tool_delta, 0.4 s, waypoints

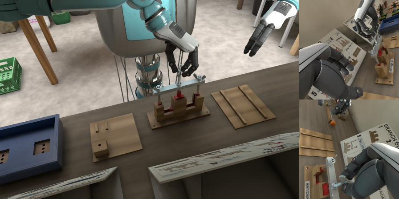R 67 366 462, 0 100 0, 89 0 -46, 8, tips 8 31 122, 21 49 124, 4 60 127. L 279 357 534, -36 93 -10, 51 28 81, 40, tips 15 -19 125, 21 -75 126, 4 -74 125. Base. Camera 565, -4 72 69, 100 6 0

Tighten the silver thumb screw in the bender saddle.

R497499477500500489519t507495502i500520500m500507499 L500499500500500500501t500500500i500500500m500500500 B500500500
